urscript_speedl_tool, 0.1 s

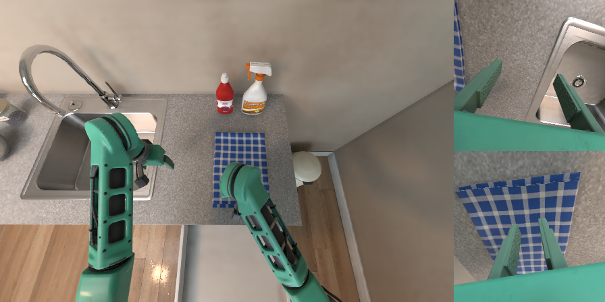R 37 625 88, 1 100 6, -99 2 -16, 30. L -239 557 160, 0 100 1, -100 0 0, 86. Base. Head 0 69. Camera 855, 0 93 36, 100 0 0

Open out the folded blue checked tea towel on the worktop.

speedl(in_tool([0.027, 0.144, 0.047, -0.02, 0.15, 0.25]), a=5) # right
rq_move(182) # right
speedl(in_tool([0.144, 0.163, 0.074, -0.03, 0.01, 0.01]), a=5) # left
rq_move(131) # left
set_base([0.000, 0.000, 0.00])
set_head([0.00, 0.00])
